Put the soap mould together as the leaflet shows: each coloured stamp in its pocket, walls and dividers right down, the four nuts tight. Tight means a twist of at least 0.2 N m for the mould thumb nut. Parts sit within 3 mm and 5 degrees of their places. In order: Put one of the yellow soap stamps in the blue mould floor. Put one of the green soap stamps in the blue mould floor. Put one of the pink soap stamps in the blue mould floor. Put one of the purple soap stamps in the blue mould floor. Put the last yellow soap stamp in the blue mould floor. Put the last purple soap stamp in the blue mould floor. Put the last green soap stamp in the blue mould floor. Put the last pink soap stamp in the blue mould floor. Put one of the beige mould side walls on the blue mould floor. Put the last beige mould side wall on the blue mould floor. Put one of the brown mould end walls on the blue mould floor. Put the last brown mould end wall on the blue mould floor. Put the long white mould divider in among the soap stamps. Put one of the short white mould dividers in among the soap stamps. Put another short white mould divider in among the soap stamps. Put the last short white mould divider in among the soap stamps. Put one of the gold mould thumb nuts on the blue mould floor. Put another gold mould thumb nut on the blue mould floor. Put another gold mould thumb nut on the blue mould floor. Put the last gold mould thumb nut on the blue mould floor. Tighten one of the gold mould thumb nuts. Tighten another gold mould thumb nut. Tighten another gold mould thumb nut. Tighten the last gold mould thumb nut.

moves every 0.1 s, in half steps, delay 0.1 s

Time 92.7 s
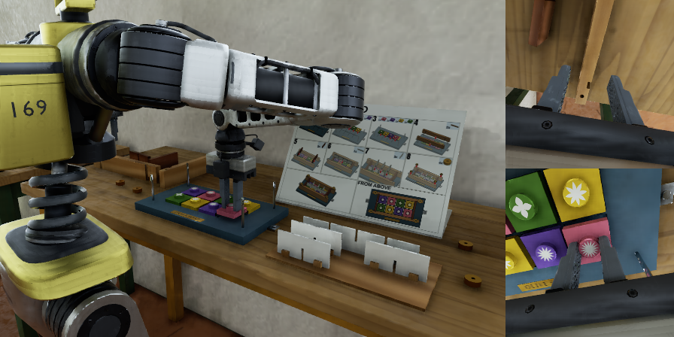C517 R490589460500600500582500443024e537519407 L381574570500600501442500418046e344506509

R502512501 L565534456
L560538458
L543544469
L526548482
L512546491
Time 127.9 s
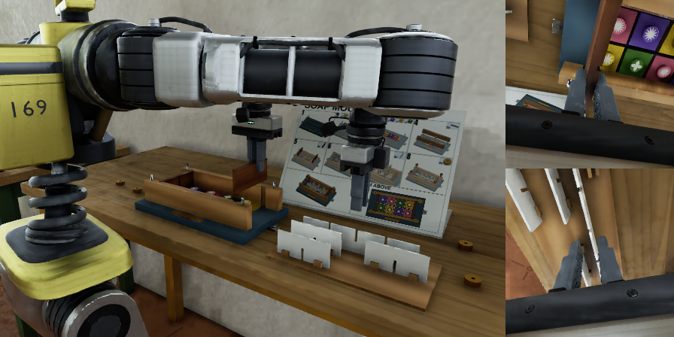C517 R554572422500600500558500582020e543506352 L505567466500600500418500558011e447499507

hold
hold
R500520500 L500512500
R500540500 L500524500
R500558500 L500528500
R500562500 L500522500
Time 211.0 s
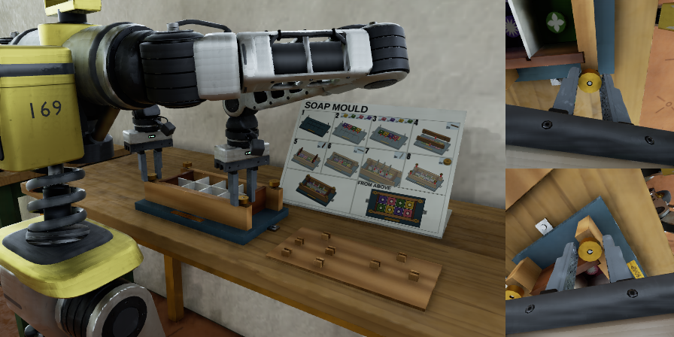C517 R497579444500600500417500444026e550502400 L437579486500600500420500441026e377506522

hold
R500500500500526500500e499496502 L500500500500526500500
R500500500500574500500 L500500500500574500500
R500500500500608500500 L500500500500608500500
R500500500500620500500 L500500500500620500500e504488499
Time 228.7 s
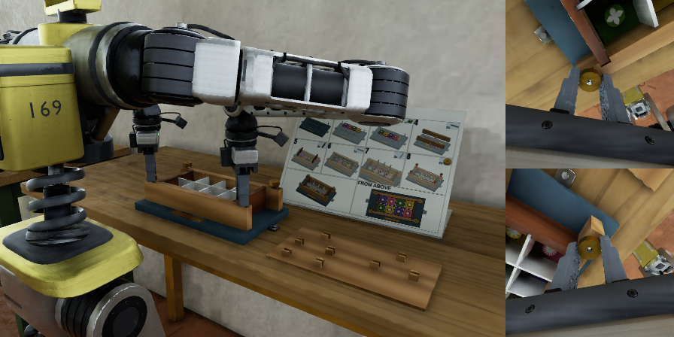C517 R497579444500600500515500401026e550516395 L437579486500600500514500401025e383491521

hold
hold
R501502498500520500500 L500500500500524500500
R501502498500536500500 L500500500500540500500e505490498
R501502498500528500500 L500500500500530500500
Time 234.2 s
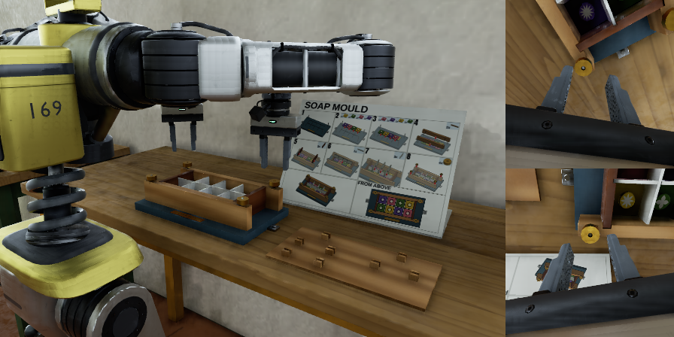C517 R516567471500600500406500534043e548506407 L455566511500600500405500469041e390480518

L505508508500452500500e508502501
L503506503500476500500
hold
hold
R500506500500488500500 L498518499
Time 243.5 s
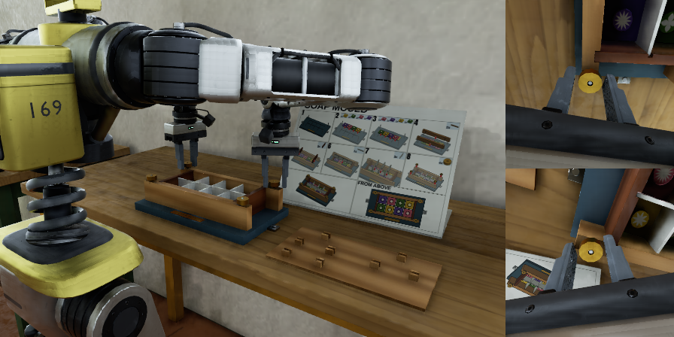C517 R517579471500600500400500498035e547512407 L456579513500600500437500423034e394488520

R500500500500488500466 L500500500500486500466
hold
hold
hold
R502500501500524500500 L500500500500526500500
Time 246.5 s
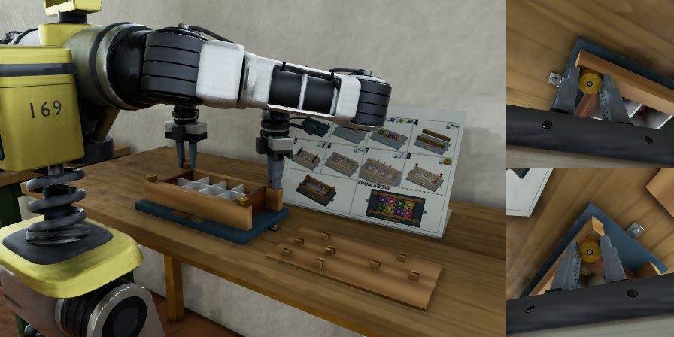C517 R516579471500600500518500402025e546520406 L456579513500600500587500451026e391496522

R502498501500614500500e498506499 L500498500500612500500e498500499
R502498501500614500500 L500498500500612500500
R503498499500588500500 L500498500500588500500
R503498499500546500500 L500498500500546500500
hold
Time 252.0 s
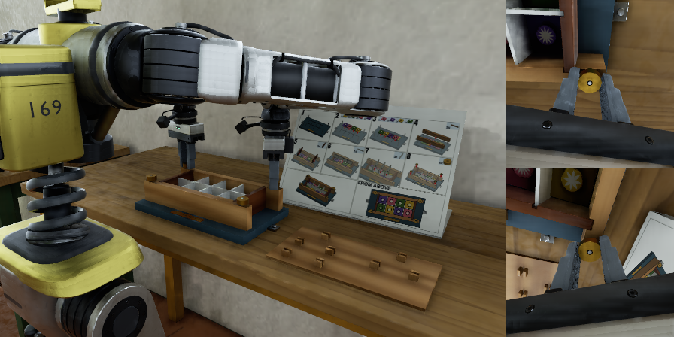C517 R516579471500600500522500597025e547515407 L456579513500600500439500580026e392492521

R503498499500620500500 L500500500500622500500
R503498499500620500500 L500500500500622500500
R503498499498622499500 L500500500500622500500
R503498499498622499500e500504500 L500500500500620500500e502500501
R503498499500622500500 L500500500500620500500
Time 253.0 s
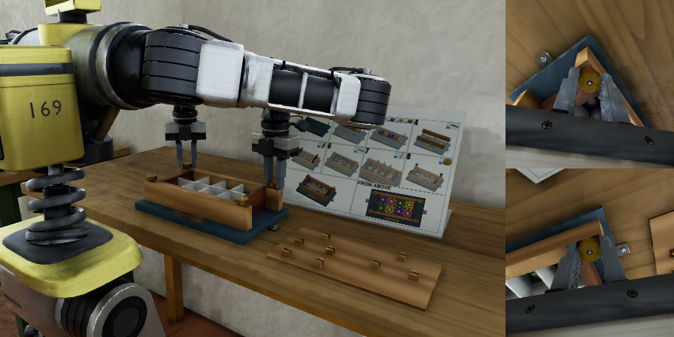C517 R516579471500600500565500424025e546519406 L456579513500600500600500501026e391495521

R501498498500622500500e500506500 L500498500500622500500e497500501
R500498500500620500500 L500498500500622500500
R500498500500620500500 L500498500500622500500
R502498501500622500500 L500498500500622500500e500500500
R502498501500596500500 L500498500500594500500
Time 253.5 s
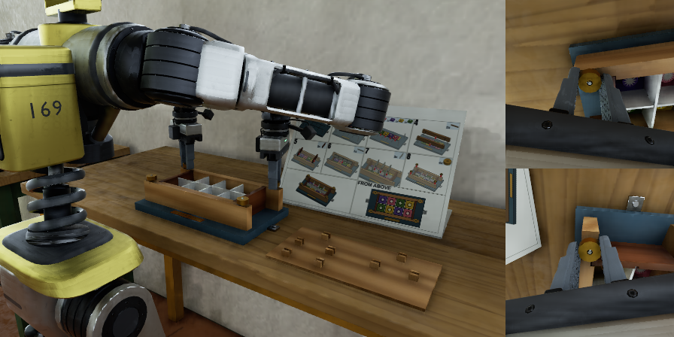C517 R516579471500600500461500408025e546522405 L456579513500600500545500411026e390497522

R502498501500548500500 L500498500500548500500
hold
hold
hold
R502498501500500500515 L500498500500498500514
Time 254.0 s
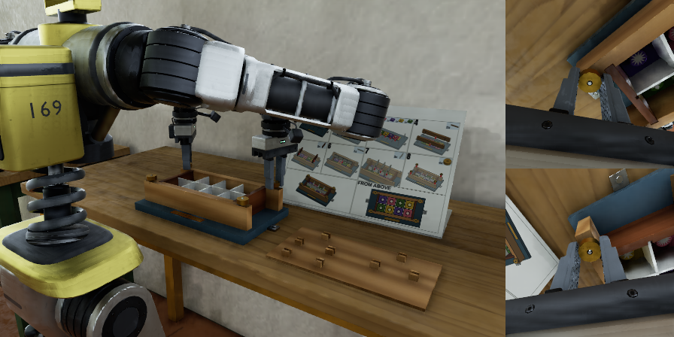C517 R516579471500600500425500433025e546523405 L456579513500600500503500400026e390496522

R502498501500500500509 L500498500500498500508
hold
hold
R498500499500472500500 L500502500500474500500
R498500499500426500500e504484501 L500500500500428500500
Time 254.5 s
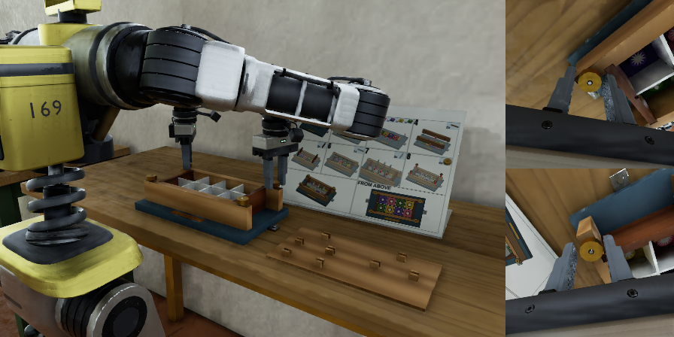C517 R517579471500600500425500434034e546523405 L456579513500600500504500400034e390496522

R500500500500392500500 L500500500500392500500
R500500500500380500500 L500500500500380500500e503492499
R500500500500378500500 L500500500500380500500
R500500500500378500500 L500500500500380500500
R500500500500380500500 L500500500500378500500
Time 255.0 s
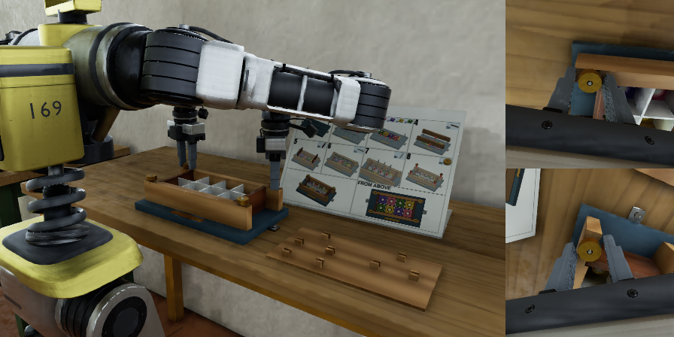C517 R516579471500600500517500401034e546520406 L456579513500600500586500450034e391495521

R500500500500380500500e501486503 L500500500500378500500e498494499
R500500500500378500500 L500500500500378500500
R500500500500378500500 L501500498500380500500
R500500500500380500500 L500500500500380500500e503492499
R500500500500380500500 L500500500500380500500
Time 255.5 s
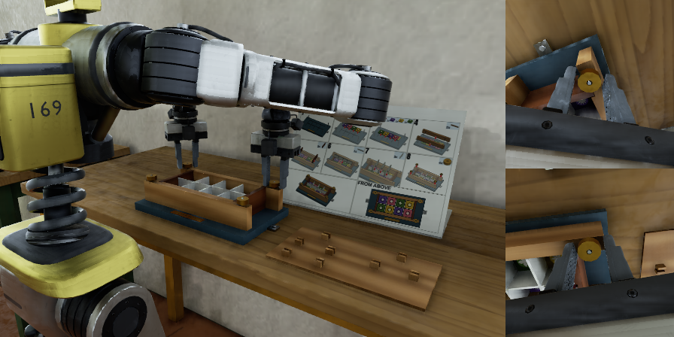C517 R516579471500600500592500461034e547518406 L456579513500600500589500546034e391495521

R501500498500378500500 L500500500500378500500
R500500500500378500500e501488503 L500500500500378500500
R500500500500380500500 L500500500500378500500
R500500500500380500500 L500500500502380501500e505488498
R500500500500378500500 L500500500502380501500
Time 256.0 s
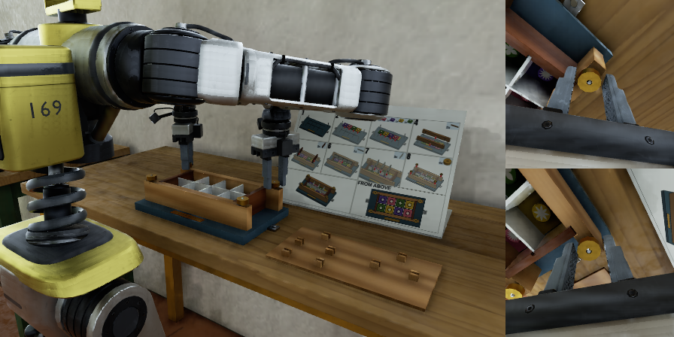C517 R516579471500600500576500565034e547516406 L456579513500600499499501600034e391494521

R500498500501378498500e502486501 L501498498500380500500
R500500500501380498500 L500500500500378500500
R499500502500380500500 L500500500500378500500
R500500500500378500500 L500500500500378500500e505490498
R500500500500378500500 L500500500500380500500
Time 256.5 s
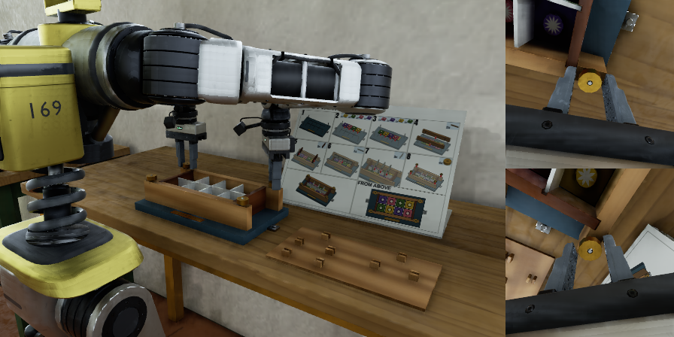C517 R516579471500600500466500594034e547513407 L456579513500600500406500534034e393491521

R500500500500380500500 L500500500500380500500
R500500500500380500500e499492504 L500500500500378500500
R500500500500378500500 L500500500500378500500
R500500500500378500500 L500500500500380500500
R500500500500406500500 L500500500500406500500e506490496
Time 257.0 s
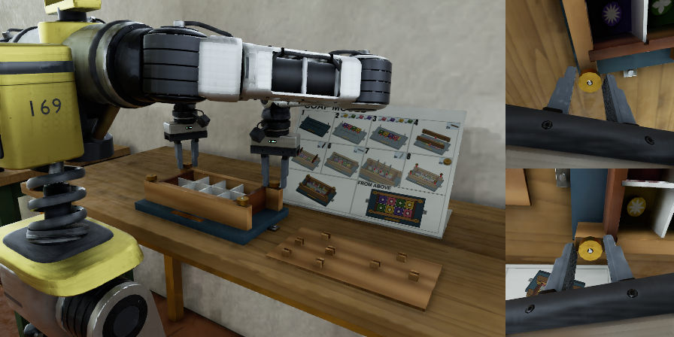C517 R516579471500600500402500522034e547512407 L456579513500600500421500439034e393489520

R500498500500452500500e499496502 L500500500500452500500
R500500500500486500466 L500500500500486500466
hold
R500502500
hold
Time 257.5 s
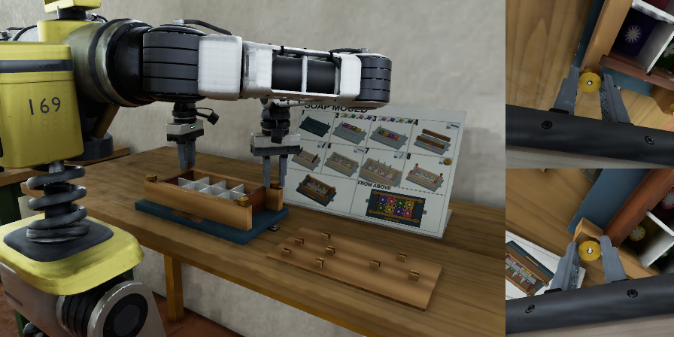C517 R516579471500600500402500479026e547511407 L456579513500600500454500411026e394487520

R502502501500528500500 L500502500500528500500
R502502501500574500500 L500502500500574500500
R502502501500608500500e499504502 L500502500500608500500
R502502501500620500500 L500502500500620500500
R502502501500622500500 L500502500500622500500
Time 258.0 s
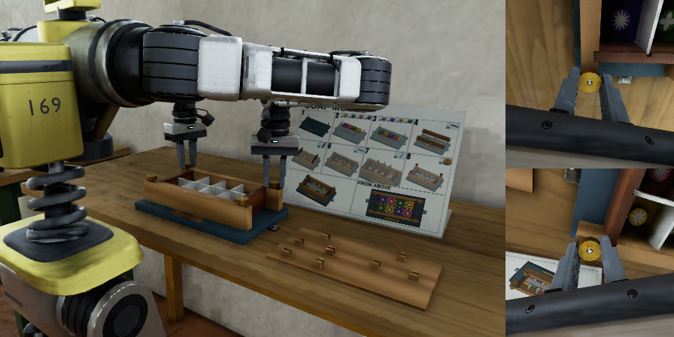C517 R516579471500600500406500534026e547513407 L456579513500600500414500450025e393490520

R502502501500622500500e501504498 L500502500500622500500
R502500501500622500500 L500502500500622500500e497506501
R502500501500622500500 L500502500500622500500
R502500501500622500500 L500502500500622500500
R502500501500622500500 L500500500500622500500
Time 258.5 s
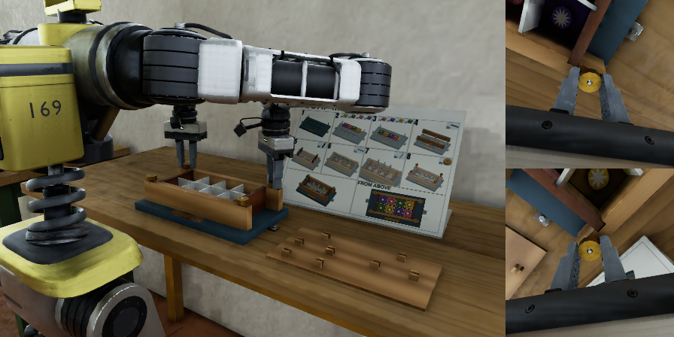C517 R516579471500600500478500598026e547514407 L456579513500600500411500546025e392491521

R503500499500622500500e501504498 L500500500500622500500e497504501
R503500499500622500500 L502500501500622500500
R503500499500620500500 L502500501500620500500
R500500500500620500500 L502500501501620498500e497506501
R502500501500622500500 L502500501501622498500
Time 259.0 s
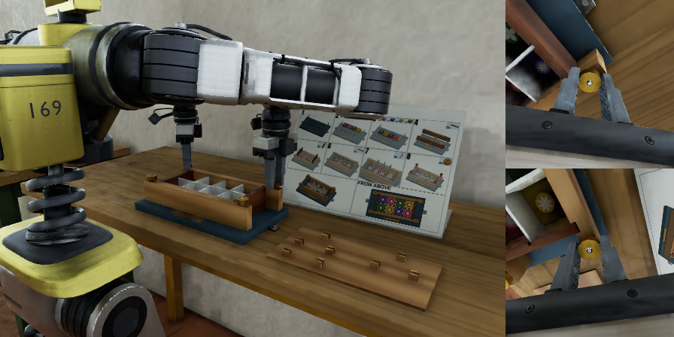C517 R516579471500600500578500563025e547516406 L456579513499600500501500600025e392494521

R502500501500622500500e500502500 L500500500500622500500
R502500501500622500500 L500500500500622500500
R502500501500622500500 L500500500500622500500e500500500
R502500501500622500500 L501500498500620500500
R504500501500620500500 L501500498500620500500
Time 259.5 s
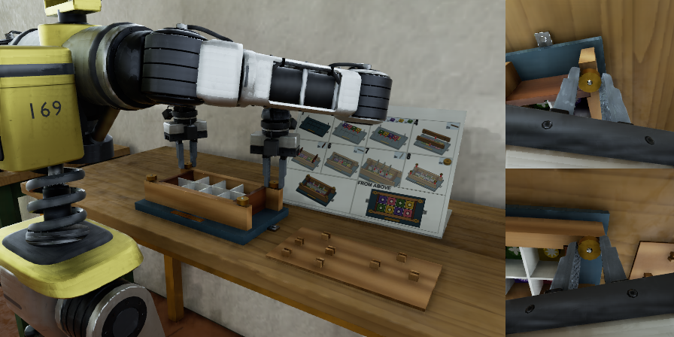C517 R516579471500600500591500458025e547518406 L456579513500600500590500543025e391495521

R504500501500620500500 L501500498500622500500
R504500501500622500500e498506499 L501500498500622500500e498502499
R504500501501622498500 L500500500500622500500
R504500499501622498500 L500500500500622500500
R504500499501622498500 L500500500500620500500
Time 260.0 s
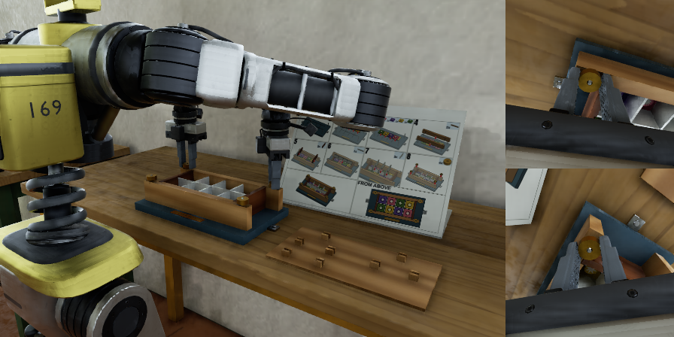C517 R516579471500600500504500400025e546520406 L456579513500600500579500439025e391496522

R504500499500622500500e498506499 L500500500500620500500e501500498
R503500499498596499500 L498500499500594500500
R503500499498548499500 L500500500500548500500
hold
hold
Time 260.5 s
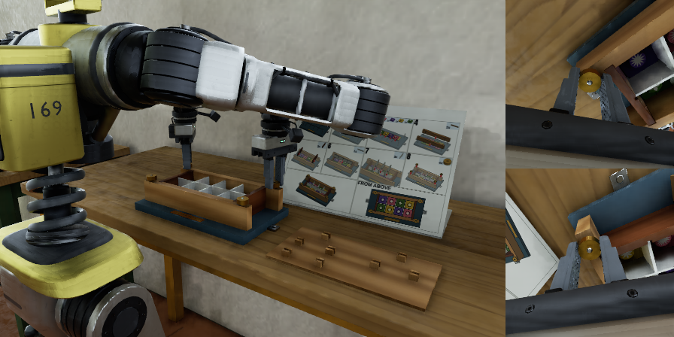C517 R516579471500600500425500433025e546523406 L456579513500600500504500400025e390496522

R503500499500500500514 L500500500499500502515
R503500499500500500509 L500500500499500502509
L500500500500500500500
hold
R500500500498492499500 L500500500500492500500
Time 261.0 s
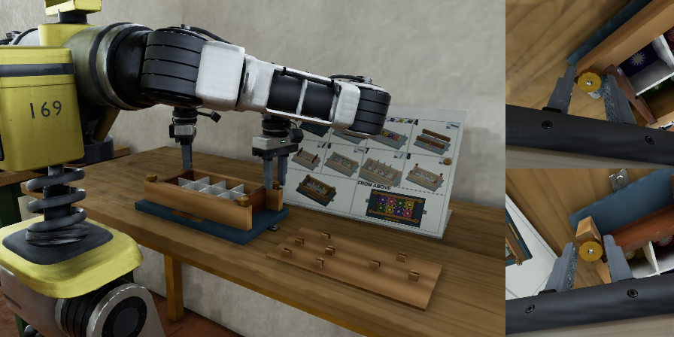C517 R517579471500600500425500434034e546523405 L457579513500600500504500400034e390496522

R500500500500456500500 L500500500500456500500
R500500500500416500500 L500500500500418500500
R500500500500396500500 L500500500500398500500e500496500
R500500500500394500500 L500500500500394500500
R500500500500394500500 L500500500500392500500
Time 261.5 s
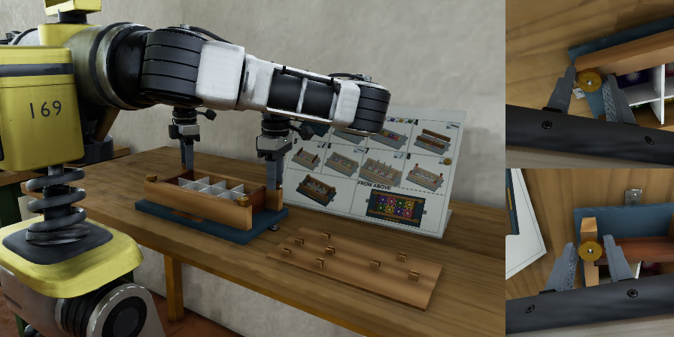C517 R516579471500600500467500406034e546522406 L456579513500600500551500414034e390496522

R500500500500392500500e504488501 L500500500500392500500e504492499
R500500500500392500500 L500500500500392500500
R500500500500392500500 L500498500500392500500
R500500500500392500500 L498500499500392500500
R500500500500394500500e501488503 L500500500500394500500
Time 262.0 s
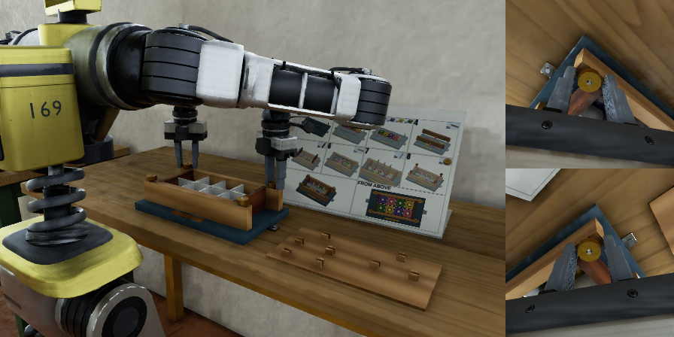C517 R517579471500600500560500420034e547519406 L456579513500600500600500495034e391495521

R500500500500394500500 L500500500500394500500
R500498500500392500500 L500500500500392500500e503492499
R500500500500392500500 L500500500500392500500
R500500500500394500500 L500500500500394500500
R500500500498394499500 L500500500500394500500
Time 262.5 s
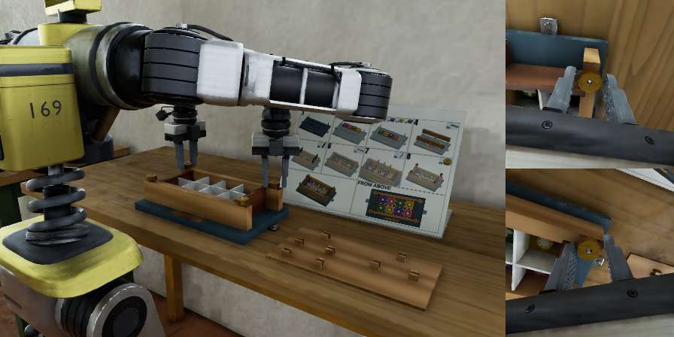C517 R516579471500600500600500505034e547517406 L456579513500600500559500581034e391494521

R500500500500392500500e501488504 L500500500500392500500e503490499
R500500500500392500500 L500500500500392500500
R500500500500394500500 L500500500500394500500
R500500500500394500500 L501500498500394500500
R500500500500392500500 L500500500500392500500
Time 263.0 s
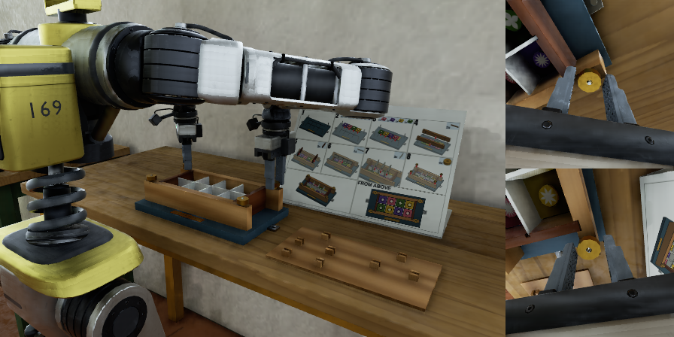C517 R516579471500600500551500586034e547515407 L456579513500600500466500594034e392493521

R500500500500392500500e501488503 L500500500500392500500e505488498
R500500500500392500500 L500500500500392500500
R500500500500394500500 L500500500502394501500
R500500500500400500500 L500500500500400500500
R500500500500436500500 L500500500500436500500
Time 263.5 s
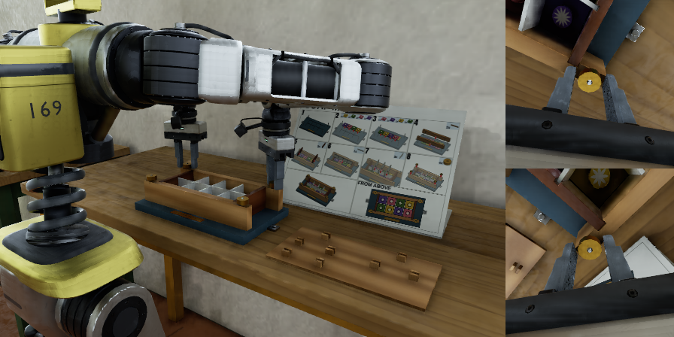C517 R516579471500600500449500586034e547513407 L456579513500600500401500515034e392491521

R498500499500476500500
L500500500
R500500500 L500500500500500500500
R500500500500500500466 L500500500500500500466
hold
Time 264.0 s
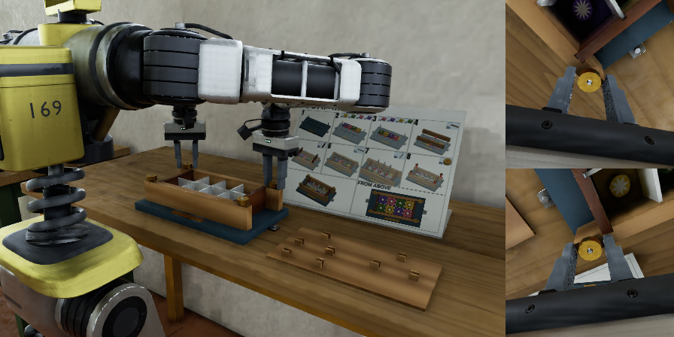C517 R516579471500600500433500575034e547513407 L456579513500600500400500496034e392491521

hold
hold
R500500500500508500500 L500500500500508500500
R500500500500540500500 L500500500500544500500
R500500500500576500500e500498500 L500500500500584500500
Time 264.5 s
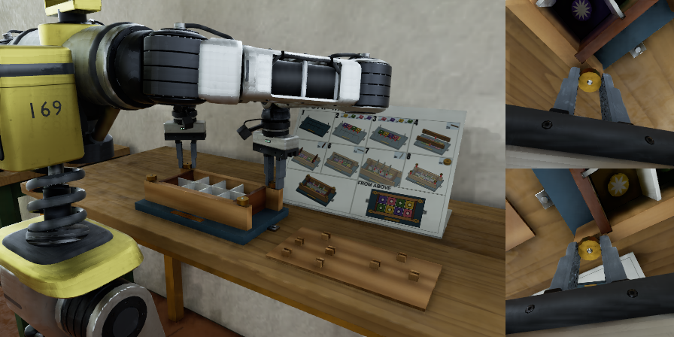C517 R516579471500600500442500582026e547514407 L456579513500600500400500509025e392491521

R500500500500594500500 L500500500500604500500
R500500500500598500500 L500500500500608500500
R500500500500598500500 L500500500500608500500e500502500
R500500500500598500500 L500500500500608500500
R500500500500598500500 L500500500500610500500
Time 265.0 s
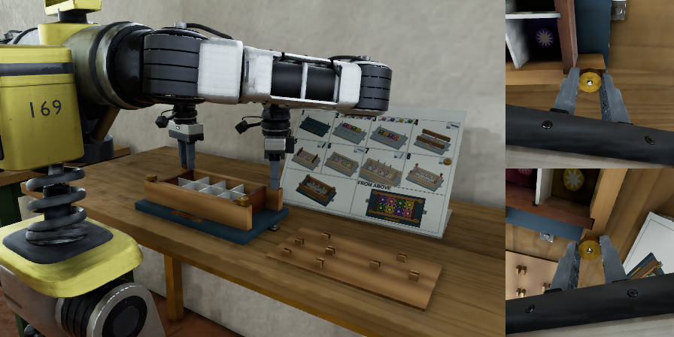C517 R516579471500600500518500598026e547514407 L456579513500600500443500582025e392492521

R500500500500598500500e500500500 L500500500500610500500
R500500500500598500500 L500498500500608500500
R500500500500598500500 L500498500500608500500e500500500
R500500500500600500500 L500498500500608500500
R502500501500600500500 L500498500500608500500
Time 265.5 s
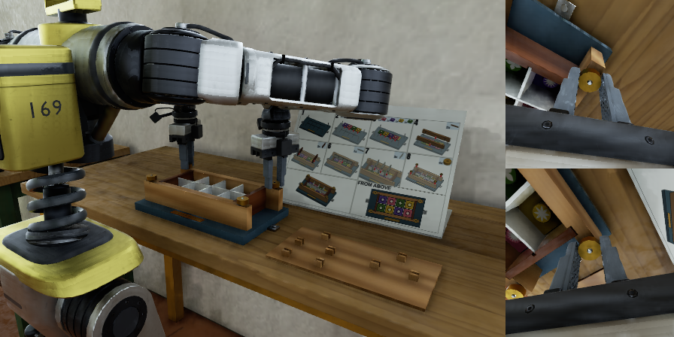C517 R516579471500600500588500547026e547516406 L456579513500600500538500593025e391494521

R502498501500598500500 L500498500500610500500
R502498501500598500500 L500498500500610500500e500502500
R502498501500598500500e499502502 L500498500500608500500
R502498501500600500500 L500498500500608500500
R502498501500600500500 L500498500500610500500
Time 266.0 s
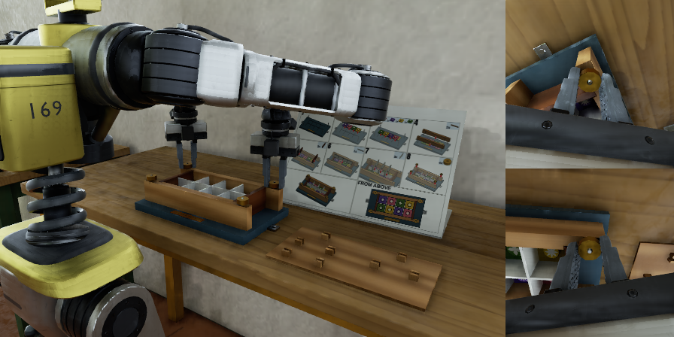C517 R516579471500600500592500461026e547518406 L456579513500600500598500520025e391495521

R500500500500600500500 L500498500500612500500e500498500
R501500498500598500500 L501500498500612500500
R500500500500594500500 L501500498500604500500
R500500500500562500500 L500500500500568500500
R500500500500526500500 L500500500
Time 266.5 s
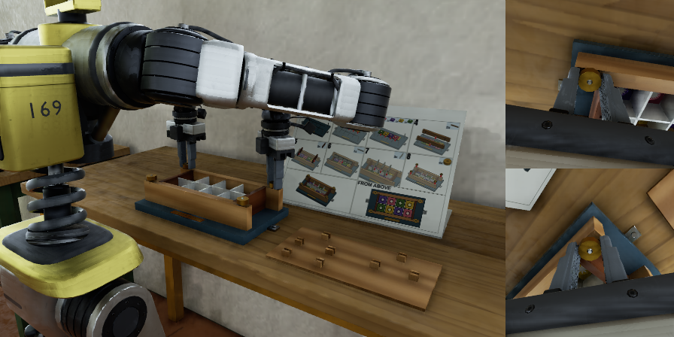C517 R516579471500600500529500404026e546520406 L456579513500600500572500430025e390496522

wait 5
R500502500 L501502498
hold
hold
R500502500500520500500e502492501 L501502498500522500500
R500502500500536500500 L501502498500538500500
R500502500500528500500 L500502500498530499500
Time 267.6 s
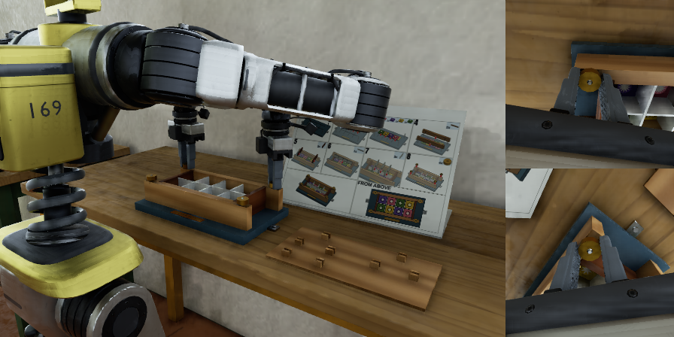C517 R516579471500600500522500402026e546520406 L456579513500600500567500426025e390496522

L500502500498514499500
R500502500500502500500
hold
R500502500500504500500 L500502500500506500500
R500502500500518500500 L500502500500522500500
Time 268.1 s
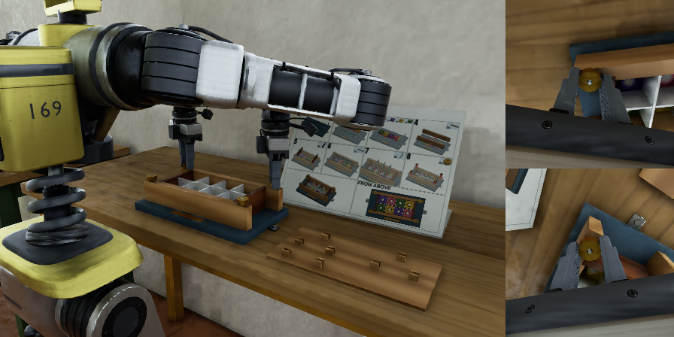C517 R516579471500600500509500400025e547520406 L456579513500600500557500418026e390497522

R500502500500532500500 L500502500500536500500
R500502500500528500500 L500502500500528500500
hold
hold
hold
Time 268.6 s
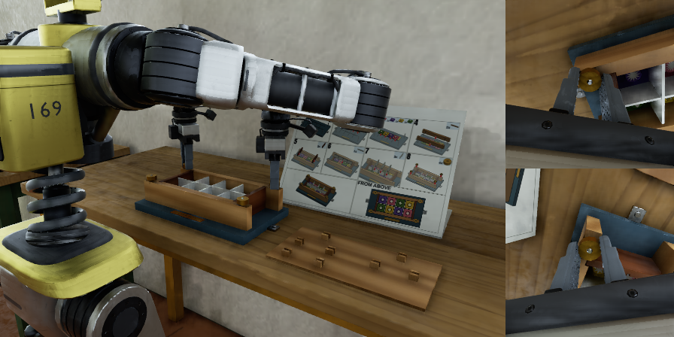C517 R516579471500600500494500400025e546520406 L456579513500600500542500409026e390497522

L500500500500520500500
L500500500500536500500e503492499
L500500500500530500500
hold
hold
